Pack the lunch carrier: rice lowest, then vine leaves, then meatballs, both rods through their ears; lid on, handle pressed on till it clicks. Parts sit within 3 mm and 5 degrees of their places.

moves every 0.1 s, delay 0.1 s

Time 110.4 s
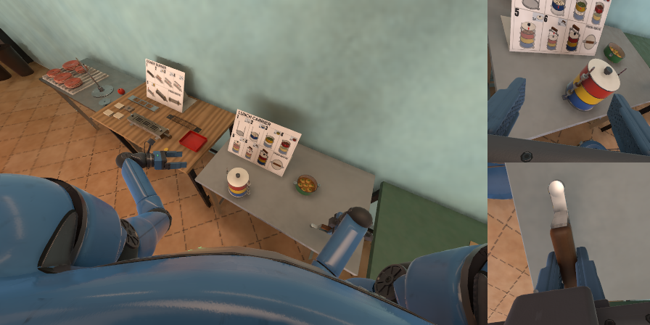C557 R602707290500600500540500592019e548653231 L426669366584543532547469418094e425645284

R474489526500502501500
R472488528
R469488530501502501500
R468489532501502501500
R467488533500502500500
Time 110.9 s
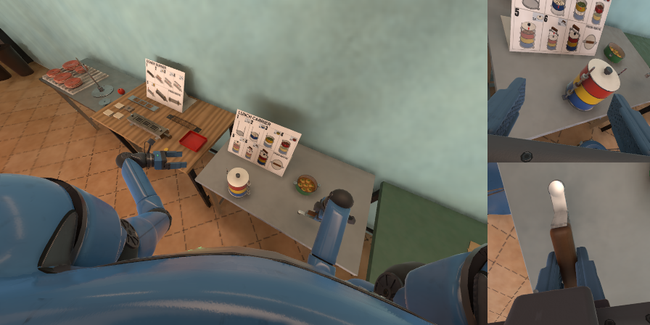C557 R587700305500600500543500590019e552653233 L426669366584543532547469418094e425645284

R467488532500502501500
R468488533501502501500
R468488533500502501500
R467488533500502500500
R466487532500502500500
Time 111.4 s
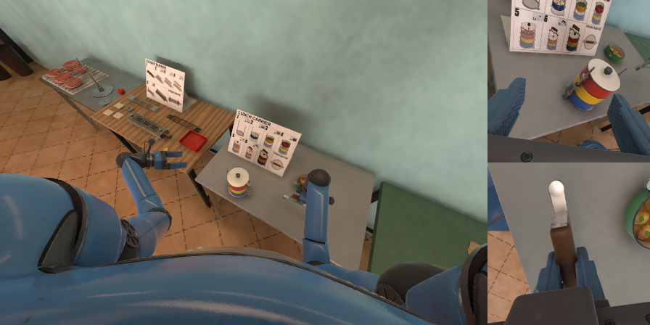C557 R569694323500600500546500589019e556653245 L426669366584543532547469418094e425645284

R465487531501502501500
R465488530501502501500
R464488530
R464488529500501501500
R464488529500502501500
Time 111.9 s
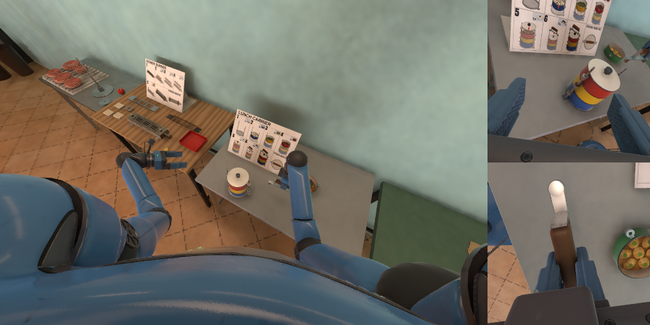C557 R549688340500600500549500587019e554651261 L426669366584543532547469418094e425645284

R465488529
R465487529500501500500
R465487529500501500500
R464488529501502500500
R465489528
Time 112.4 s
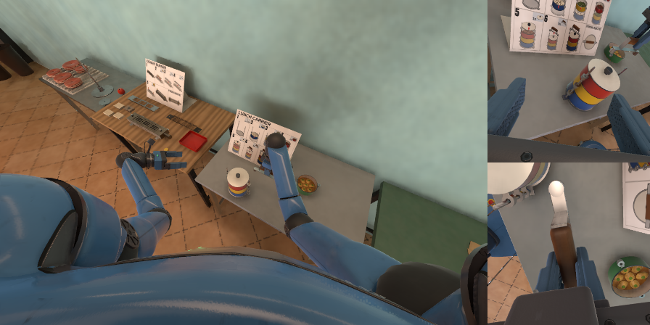C557 R528681358500600500552500585019e545642283 L426669366584543532547469418094e425645284

R466488526
R466489519500501501500
R465490511
R466492501
R468493493501500500500
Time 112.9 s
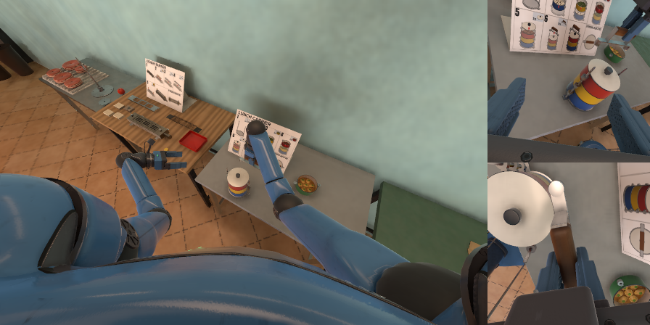C557 R509676366500600500553501585019e535633293 L426669366584543532547469418094e425645284

R472495490
R475496489
R479497488
R483498488
R488501488
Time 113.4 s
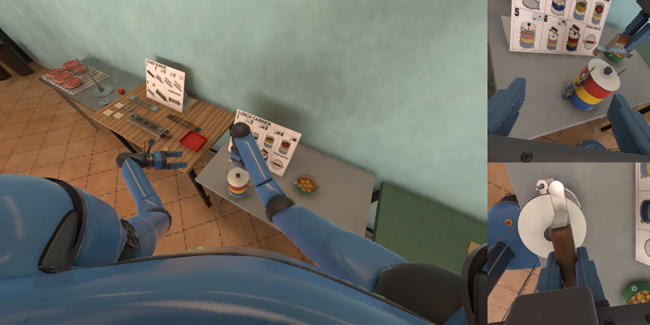C557 R496674361500600500553500585019e530633291 L426669366584543532547469418094e425645284

R491503488
R494504490
R496504492
R498503496
R500502499
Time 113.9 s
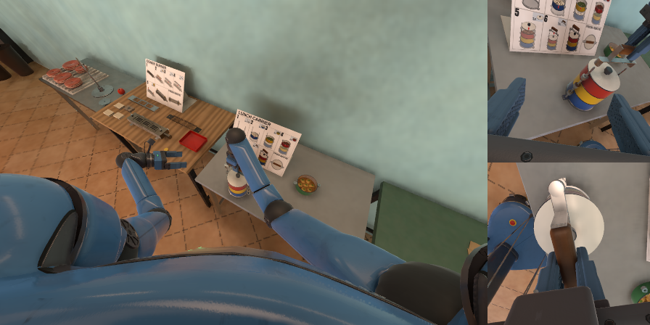C557 R492676356500600500553500585019e529635287 L426669366584543532547469418094e425645284

hold
hold
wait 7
R500500499
R500501499
R500502500
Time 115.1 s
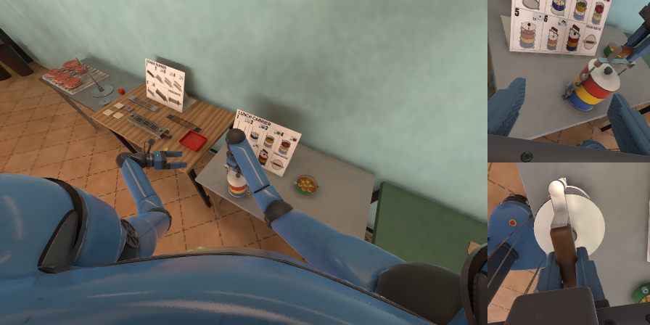C557 R492677356500600500553500585019e529635287 L426669366584543532547469418094e425645284

R500503500
R500504500
R500504499
R500504499
R500503500
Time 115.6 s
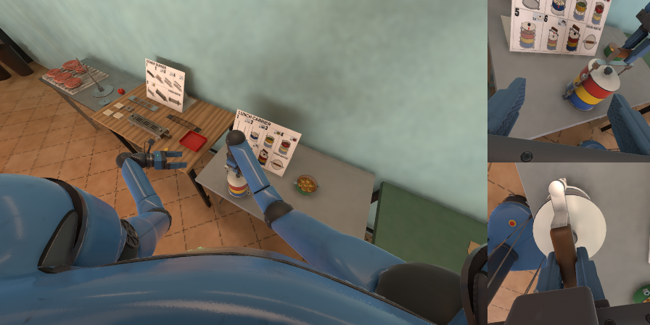C557 R492679356500600500553500585019e529635287 L426669366584543532547469418094e425645284

R501503500
R500502500
hold
R499500500
hold
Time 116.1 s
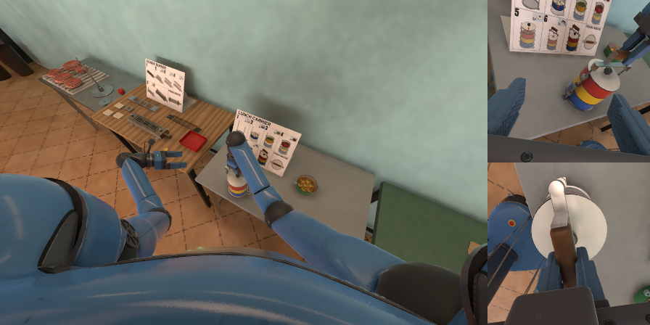C557 R492681356500600500553500584019e529635287 L426669366584543532547469418094e425645284

hold
R499500500
hold
R499501500
R499502500
R499503500
R499504500
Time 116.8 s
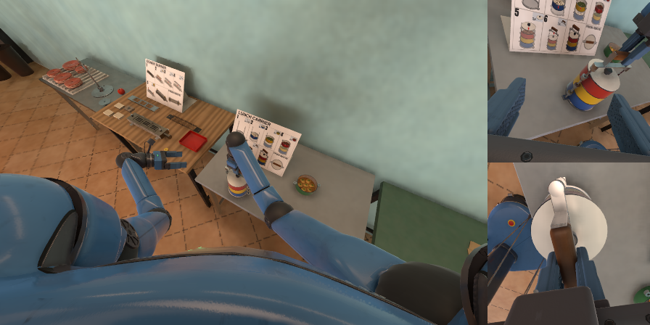C557 R492682356500600500554500584019e529636287 L426669366584543532547469418094e425645284

R499504500
R499504500
R499505500
R499507500
R499508501
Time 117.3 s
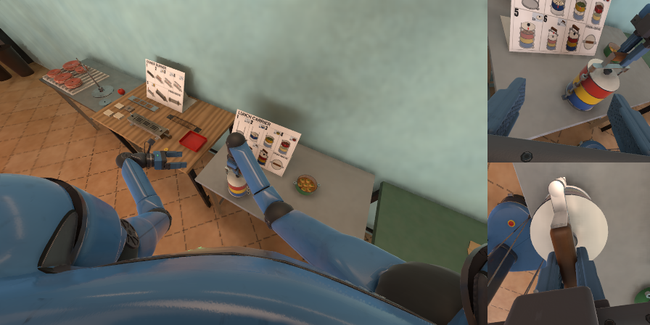C557 R492683357500600500554500584019e529635287 L425669367584543532547469418094e424645285

R499509501
hold
hold
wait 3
R499507500
R499505501
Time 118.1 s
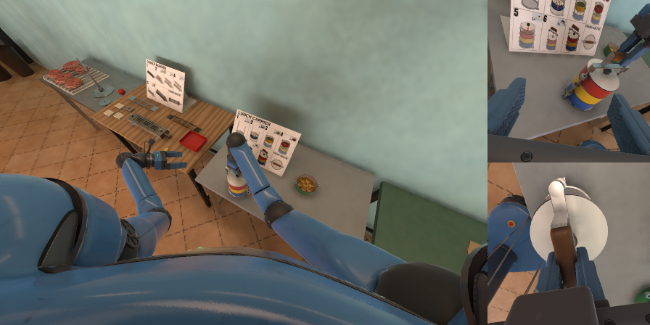C557 R492683357500600501554500584019e529635288 L425669367584543532547469418094e424645285

R499504500
R499502500
R499500500
R498498500
R498496500
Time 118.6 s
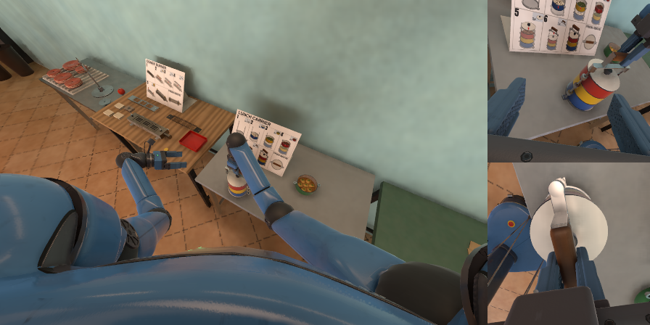C557 R492682356500600500554500584019e529636286 L425669366584543532547469418094e425645284

R499495500
hold
R499494500
hold
hold
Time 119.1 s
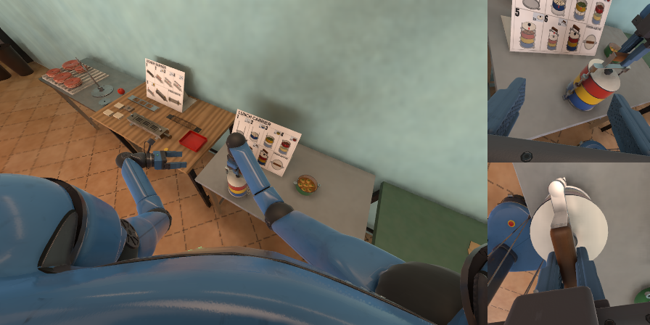C557 R493682356500600500553500584019e530636286 L426669366584543532547469418094e425645284

hold
R499495500
R500497499
R500498499
R500499499
hold
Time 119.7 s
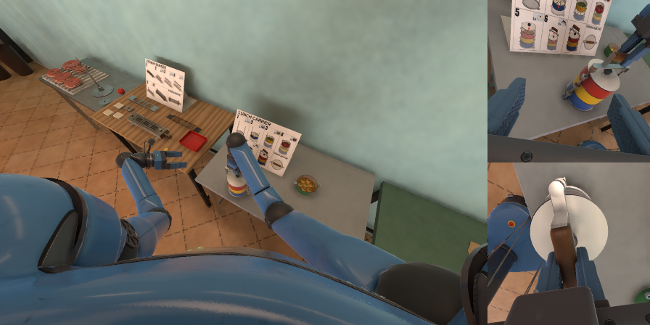C557 R492682356500600500553500585019e530636286 L426669366584543532547469418094e425645284

hold
R500499499500500500540
hold
hold
hold
hold
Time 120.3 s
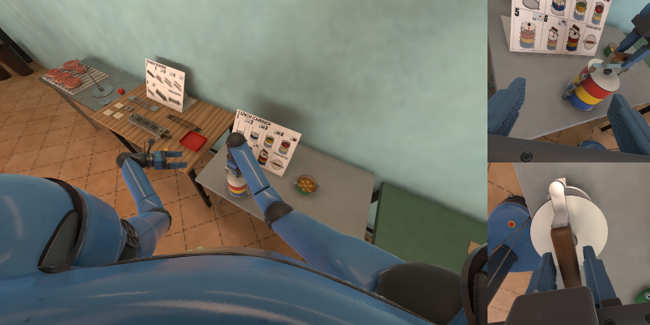C557 R492682356499600500553500585041e530636286 L426669366584543532547469418094e425645284

hold
hold
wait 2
R500499500500500500535
R500496500
R500493500
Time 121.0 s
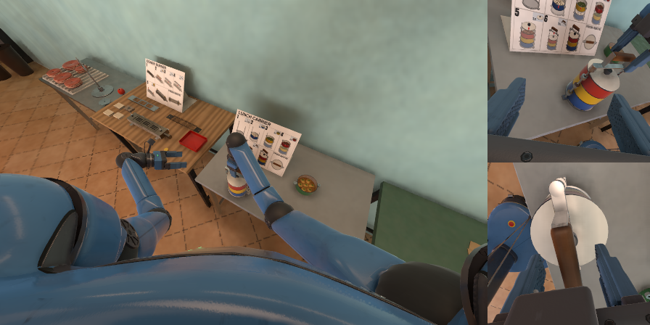C557 R492682356500600500553500585059e530636287 L426669366584543532547469418094e425645284

R500490499
R500486499
R500482500
R501478500
R503477501
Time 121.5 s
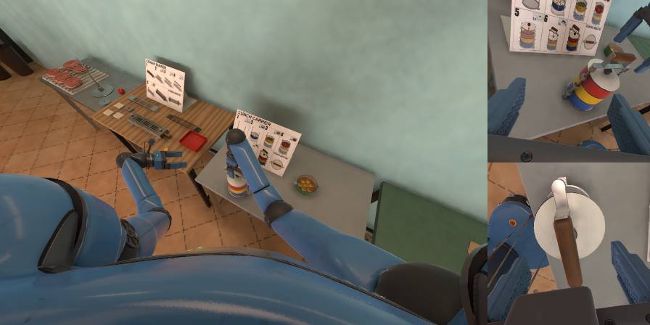C557 R492676356499600500553500585094e529635287 L426669366584543532547469418094e425645284

R512482504500502500500
R521489507499503500500
R528495509499503500500
R531499511500503500500
R531501511500504500500
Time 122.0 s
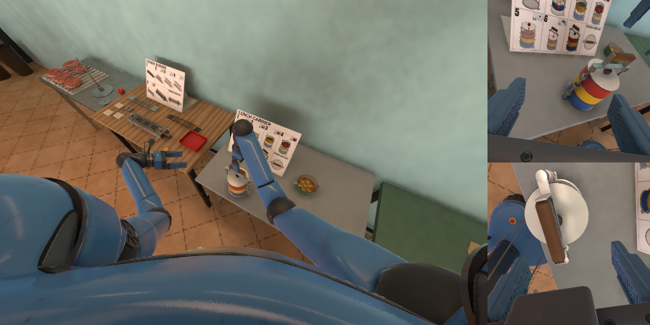C557 R502668360499600500557501582094e534634290 L426669366585543532547469418094e425645284

R530500511500504500500
R531500511500503499500
R531500511500503499500
R529500511500504500500
R528500511500503500500
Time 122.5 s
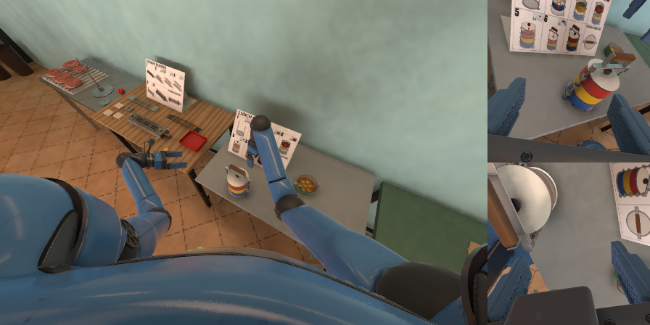C557 R519668366499600500562501578094e541634293 L426669366584543532547469418094e425645284

R526501509500503500500
R524501508501503500500
R521500507501502499500
R518499506500502499500
R514499505500502500500
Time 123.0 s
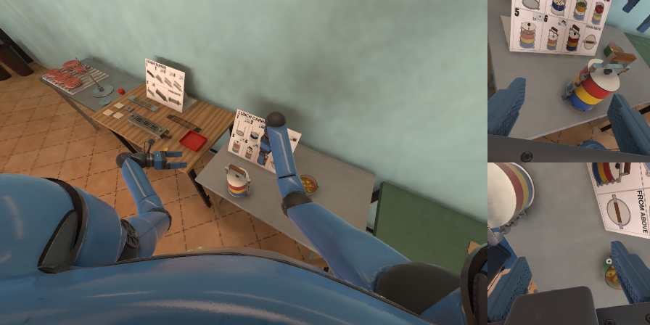C557 R531669370500600500566500575094e545633295 L426669366584543532547469418094e425645284

R510500504
R507500502
R504499501500501500500
hold
R500500500
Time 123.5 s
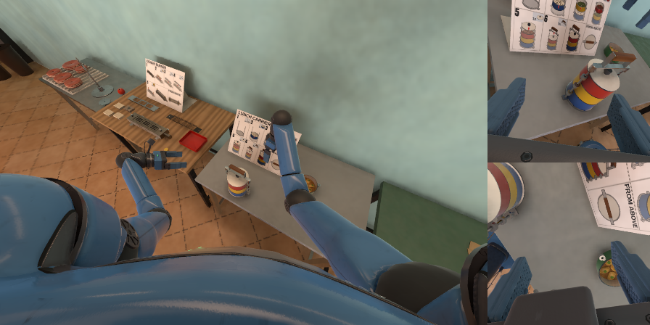C557 R537668372499600500568500574094e547632296 L426669366584543532547469418094e425645284

hold
hold
hold
hold
hold
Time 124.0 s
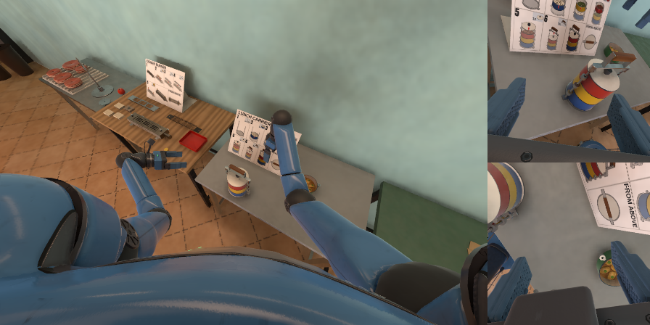C557 R537668372499600500568500573094e547632296 L426669366584543532547469418094e425645284

hold
hold
hold
hold
hold
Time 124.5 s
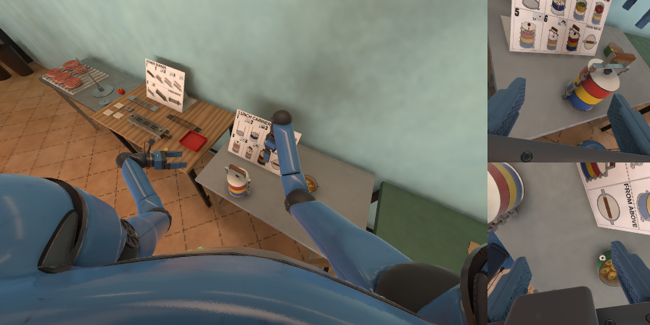C557 R537669372499600500568500573094e547632296 L426669366584543532547469418094e425645284

done
